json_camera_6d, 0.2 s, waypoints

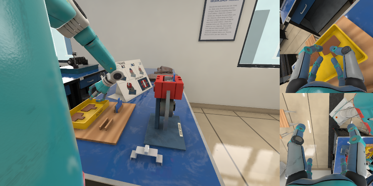R 355 -172 -179, 0 94 35, -55 -29 78, 126, tips 0 -73 123, 72 0 123, 0 72 123, -72 0 123. L -270 22 689, -70 61 38, 19 -35 92, 30, tips 0 21 123, 22 0 123, 0 -22 123, -28 0 122. Base. Head 57 21. Camera 1159, 0 -94 -35
{"right": {"position": [0.355, -0.172, -0.179], "rotation": [-0.836, 0.192, -0.514, -0.548, -0.294, 0.783], "gripper": 0.126, "thumb": [0.000, -0.073, 0.123], "index": [0.072, 0.000, 0.123], "middle": [0.000, 0.072, 0.123], "ring": [-0.072, 0.000, 0.123]}, "left": {"position": [-0.270, 0.022, 0.689], "rotation": [-0.692, -0.711, -0.125, 0.193, -0.348, 0.917], "gripper": 0.030, "thumb": [0.000, 0.021, 0.123], "index": [0.022, 0.000, 0.123], "middle": [0.000, -0.022, 0.123], "ring": [-0.028, 0.000, 0.122]}, "base": [0.000, 0.000, 0.000], "head": [0.990, 0.359]}

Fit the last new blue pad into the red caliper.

{"right": {"position": [0.355, -0.173, -0.179], "rotation": [-0.836, 0.193, -0.514, -0.549, -0.294, 0.783], "gripper": 0.126, "thumb": [0.000, -0.073, 0.123], "index": [0.072, 0.000, 0.123], "middle": [0.000, 0.072, 0.123], "ring": [-0.072, 0.000, 0.123]}, "left": {"position": [-0.245, 0.002, 0.679], "rotation": [-0.757, -0.648, -0.084, 0.194, -0.345, 0.918], "gripper": 0.030, "thumb": [0.000, 0.022, 0.123], "index": [0.022, 0.000, 0.123], "middle": [0.000, -0.022, 0.123], "ring": [-0.022, 0.000, 0.123]}, "base": [0.000, 0.000, 0.000], "head": [0.990, 0.359]}
